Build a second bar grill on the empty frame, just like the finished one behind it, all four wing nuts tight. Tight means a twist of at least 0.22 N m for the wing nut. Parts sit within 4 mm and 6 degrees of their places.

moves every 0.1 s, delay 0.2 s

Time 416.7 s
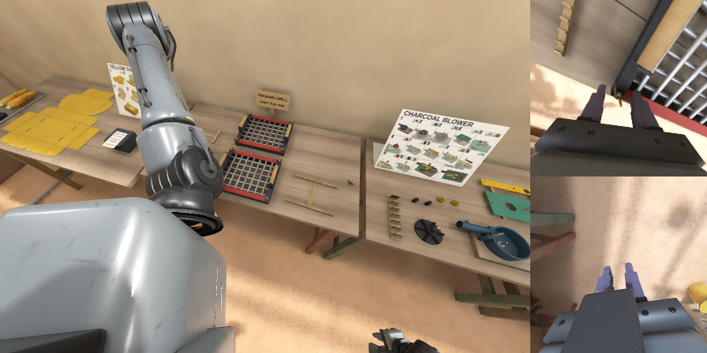C558 R601715211500600500509500400024e549615169 L438688357500600500599500510044e434543366 E585558

L500500501500447500500e487501494
L500500500500447500500e487501494
L500500500500447500500e487502494
L500500500500447500500e486502493
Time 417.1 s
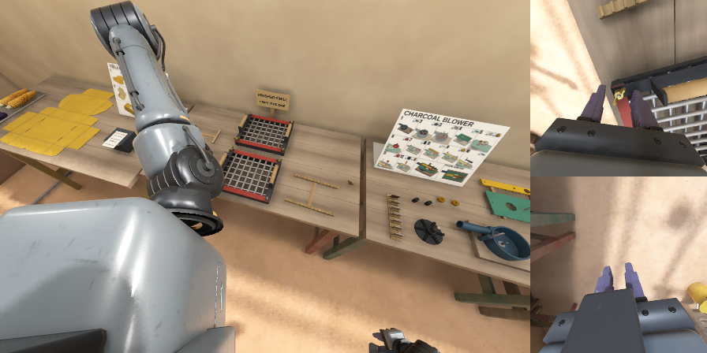C558 R601715211500600500509500400024e549615169 L438688357500600500561500579044e428543364 E585558

L500500501500447500500e486502493
L500500500500447500500e486503492
L500500500500446500500e485503492
L500500500500446500500e485504491
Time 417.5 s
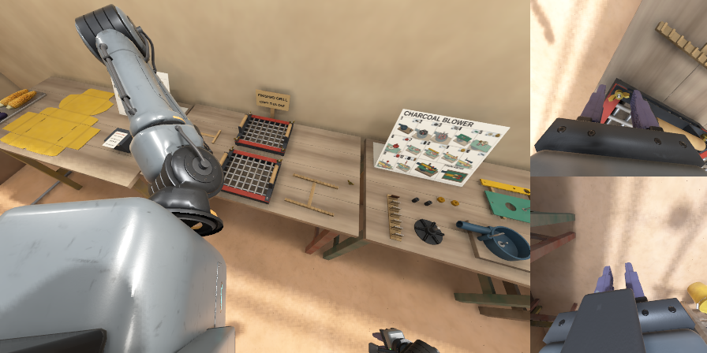C558 R601715211500600500509500400024e549615169 L438688357500600500495500600044e422544361 E585558

L500500500500447500500e485504491
L500500500500447500500e485505490
L500500500500447499500e485505490
L500500500500447499500e485506490
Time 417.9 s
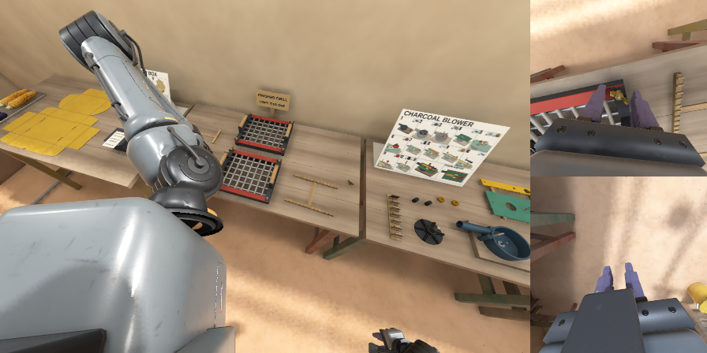C558 R601715211500600500509500400024e549615169 L438688357500600501418500557044e416546357 E585558

L500500500500455500500e487506491
L500500500500469500500
L500500500500479500500
L500500500500482500500
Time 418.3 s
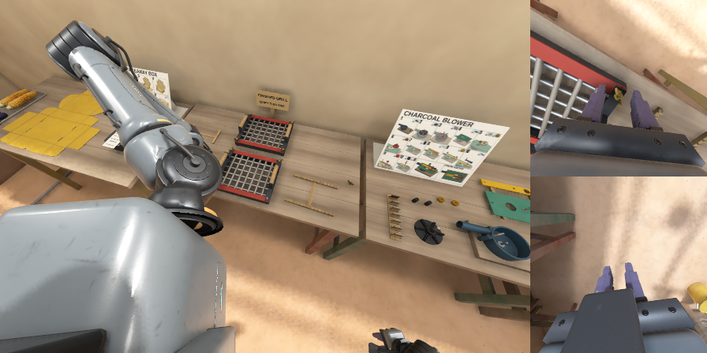C558 R601715211500600500509500400024e549615169 L438688357500600501401500489044e409548352 E585558

L501500500500483500500
L500500501500483500500e480512484
L500500501500487500500e469521474
L499501499499494500500e481515483
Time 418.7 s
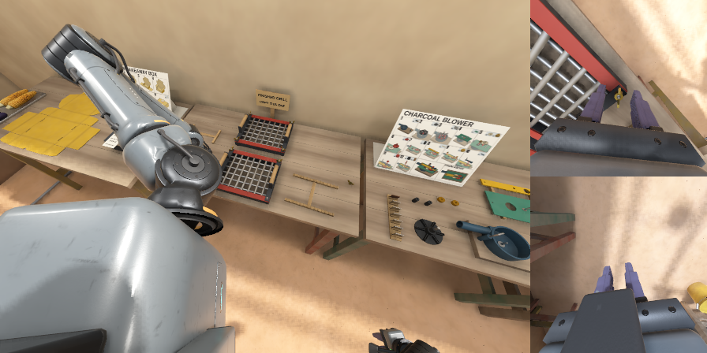C558 R601715211500600500509500400024e549615169 L438688357500600501408500462044e407549351 E585558

L500500499
L501499501500500500500
L501500500500500500460
L500501499500500500460
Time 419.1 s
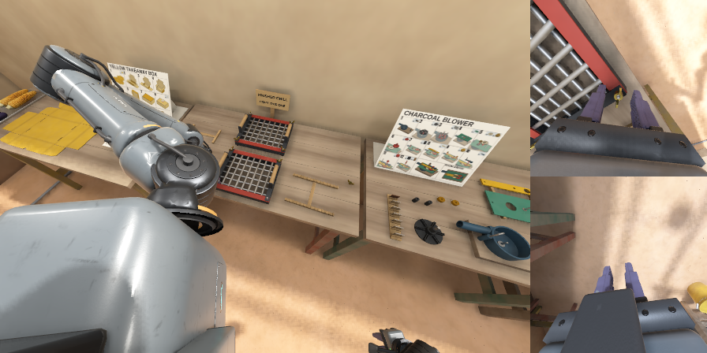C558 R601715211500600500509500400024e549615169 L438688357500600500411500454044e399555344 E585558

L500500500500500500460
hold
L500500500500500500470
hold
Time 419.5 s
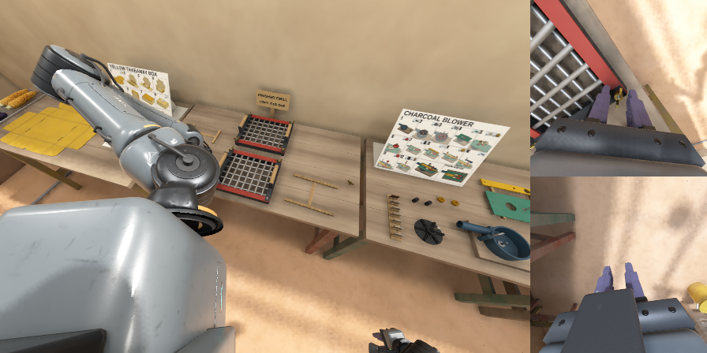C558 R601715211500600500509500400024e549615169 L438688357500600500411500454030e399555344 E585558

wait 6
L501501500
hold
hold
L501501500500523500500e516488515
L500501500500546500500e534478529
L500501500500554500500e533481527
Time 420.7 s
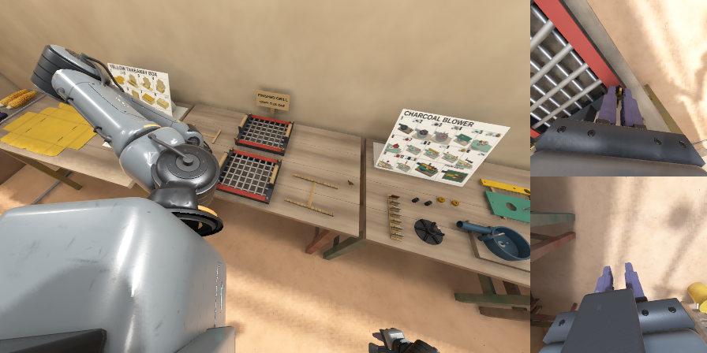C558 R601715211500600500509500400024e549615169 L438688357500600500411500454013e399555344 E585558

L501502500500555500500e523490518
L501501500500555500500
L501501500500555500500
L501501500500555500500
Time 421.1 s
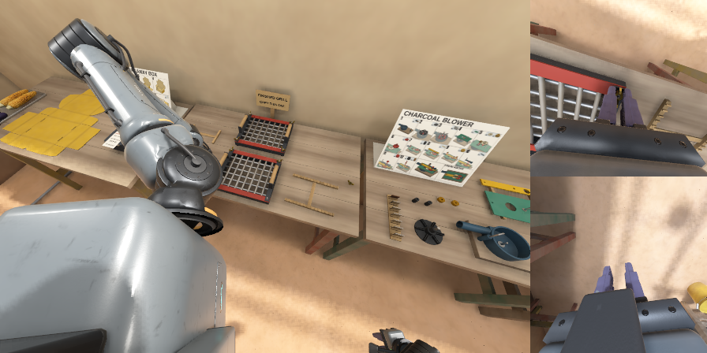C558 R601715211500600500509500400024e549615169 L438688356500600500401500517013e411547354 E585558

L501501500500554500500e515497510
L501501500500554500500e513498509
L501501499500555500500e515498509
L501501499500555500500e516498509
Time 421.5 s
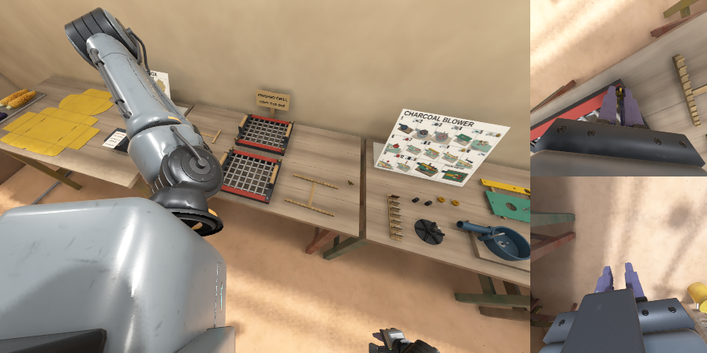C558 R601715211500600500509500400024e549615169 L438688357500600500455500589013e419545359 E585558

L501501499500555500500e515499508
L501501499500554500500e515499508
L501501499500554500500e514499507
L501501499500555500500e514500507
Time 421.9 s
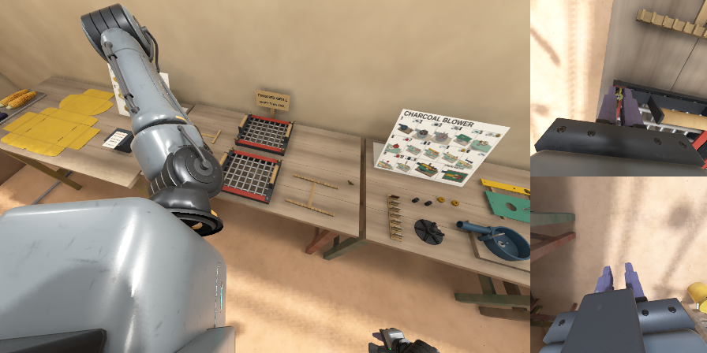C558 R601715211500600500509500400024e549615169 L438688357500600500536500593013e425544362 E585558

L501501499500555500500e514500507
L501501499500555500500e513501506
L501501499500555500500e512501506
L501501499500554500500e512501506
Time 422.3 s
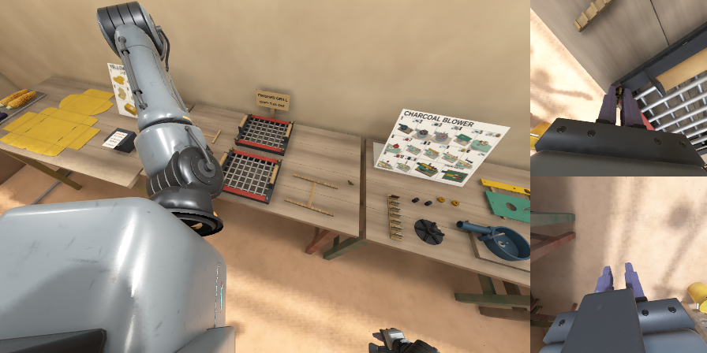C558 R601715211500600500509500400024e549615169 L438688357500600500589500546013e431543365 E585558

L501501499500554500500e512502505
L501501499500555500500e512502504
L501501499500555500500e511502504
L501501499500554500500e510502504
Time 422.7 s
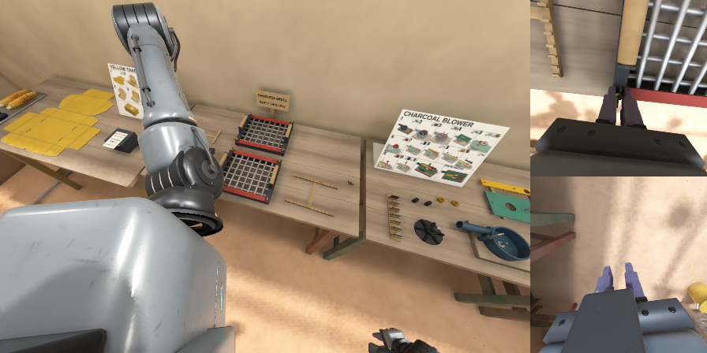C558 R601715211500600500509500400024e549615169 L438688357500600500590500456013e437543367 E585558

L501501499500554500500e510502504
L500501499500555500500e510502504
L500501499500555500500e509502504
L500501499500554500500e509502503
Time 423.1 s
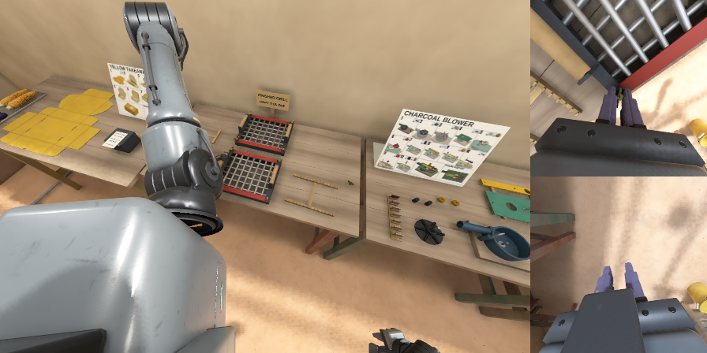C558 R601715211500600500509500400024e549615169 L438688357500600500538500408013e441543369 E585558

L500501499500554500500e509503503
L500501499500555500500e508503503
L500501499500551500500e507502503
L500501499500532500500
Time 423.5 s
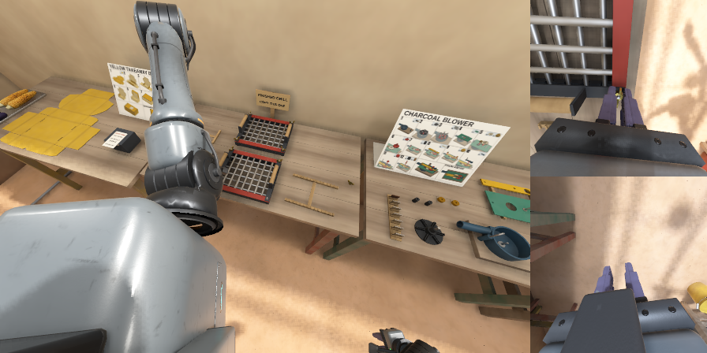C558 R601715211500600500509500400024e549615169 L438688357500600500448500414013e445544370 E585558

hold
hold
hold
L501501500500500500531
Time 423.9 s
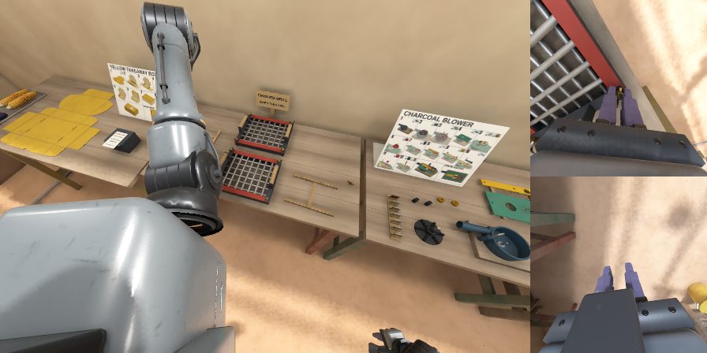C558 R601715211500600500509500400024e549615169 L438688357500600500414500449013e447545371 E585558

hold
hold
hold
hold
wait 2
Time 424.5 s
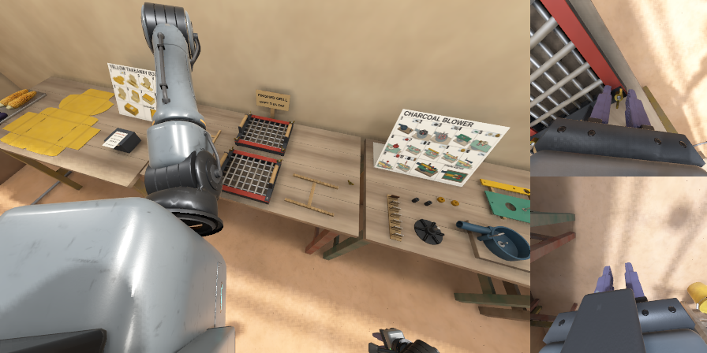C558 R601715211500600500509500400024e549615169 L439689357500600500414500449035e447545371 E585558

L499500500
L499500500500495500500
L500501500500488500500
L500501501500476500500
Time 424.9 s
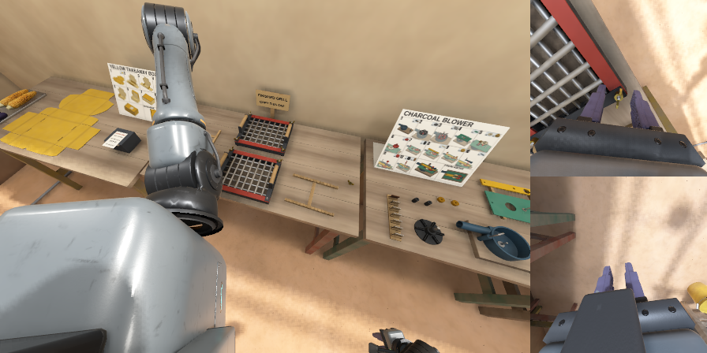C558 R601715211500600500509500400024e549615169 L438689357500600500414500448044e447545371 E585558

L500500500500460500500
L500499500500450500500e491498497
L500500500500447500500e489498496
L500500500500447500500e491499497
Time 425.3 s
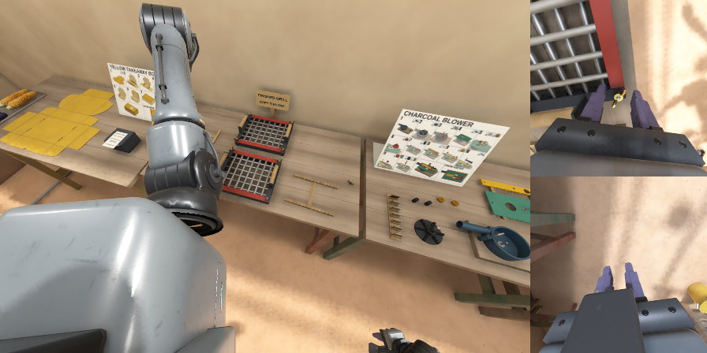C558 R601715211500600500509500400024e549615169 L438689357500600500447500415044e446545371 E585558

L500500500500447500500e491499497
L500500500500446500500e491499497
L500500500500447500500e491499497
L499499499500447500500e490499496
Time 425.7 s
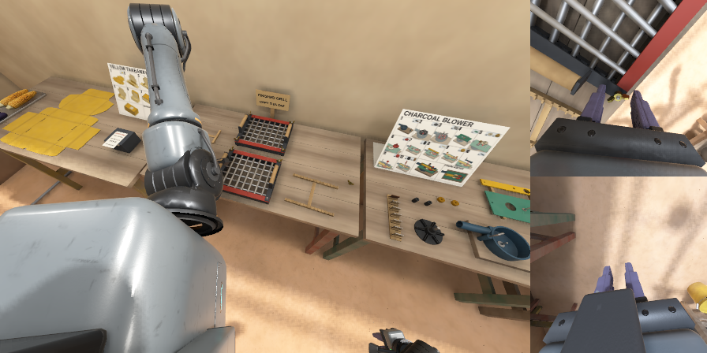C558 R601715211500600500509500400024e549615169 L438689357500600500515500401044e442544370 E585558

L500500500500447500500e490499496
L500500500500447500500e490500496
L500500500500447500500e489499496
L500500500500447500500e489500495
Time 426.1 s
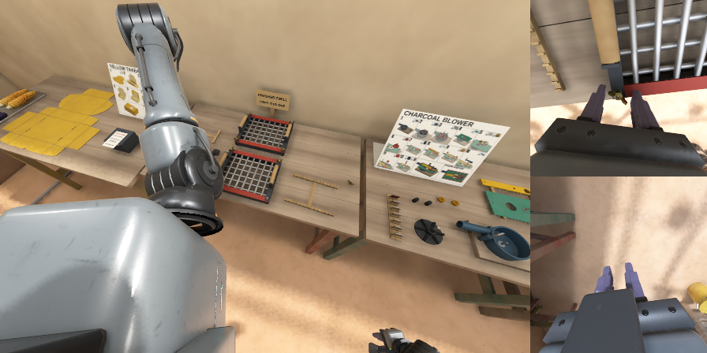C558 R601715211500600500509500400024e549615169 L438688357500600500587500451044e437544368 E585558

L500500500500446500500e489500495
L500500500500447500500e488500495
L500500500500447500500e487501495
L500500501500447500500e487501494
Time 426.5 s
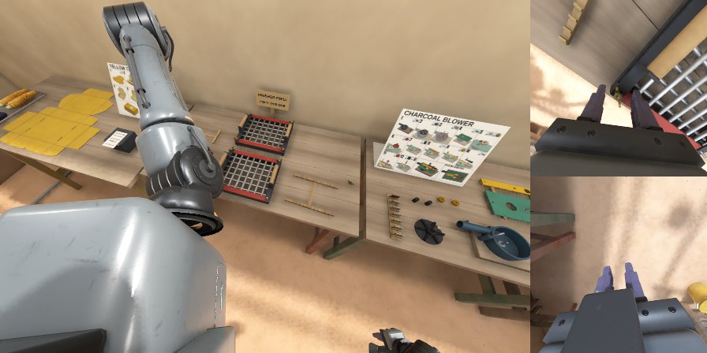C558 R601714211500600500509500400024e549615169 L438688357500600500595500530044e433543366 E585558

L500500501500447500500e487501494
L500500500500447500500e487502493
L500500500500446500500e486502493
L501501499500446499500e486503493
